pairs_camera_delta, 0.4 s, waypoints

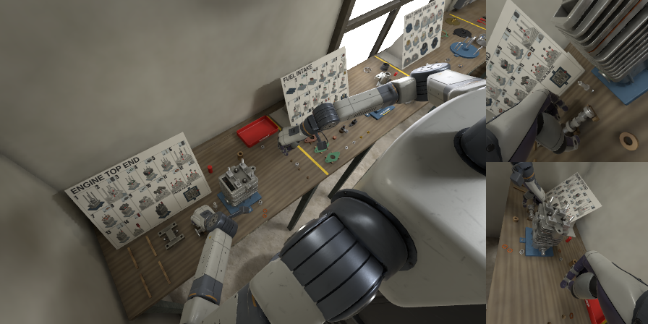R 169 -35 946, 0 54 84, -100 -3 3, 0, tips 8 53 120, 18 43 121, 6 46 65, -10 43 56, -22 42 51. L -139 238 913, -15 62 77, 59 68 -44, 35, tips 15 -12 125, 15 -81 126, 7 -43 74, -10 -40 66, -21 -39 60. Base. Camera 950, 0 -54 -84

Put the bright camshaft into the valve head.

R: position x=+0 y=+0 z=-1 rotation rx=-0.3 ry=-0.2 rz=+0.3 thumb thumb_x=+8 thumb_y=+8 thumb_z=-3 index index_x=+1 index_y=-6 index_z=-3 middle middle_x=+0 middle_y=-1 middle_z=-1 ring ring_x=+0 ring_y=-1 ring_z=+1 little little_x=+0 little_y=+0 little_z=+0 | L: position x=+0 y=+11 z=+18 rotation rx=+0.3 ry=-0.1 rz=-0.2 grip=-24 thumb thumb_x=+0 thumb_y=-12 thumb_z=-1 index index_x=+1 index_y=+15 index_z=-2 middle middle_x=+0 middle_y=+0 middle_z=-1 ring ring_x=+0 ring_y=+0 ring_z=-1 little little_x=+0 little_y=-1 little_z=-1 | base forward=+0 left=+0 turn_left=+0.0
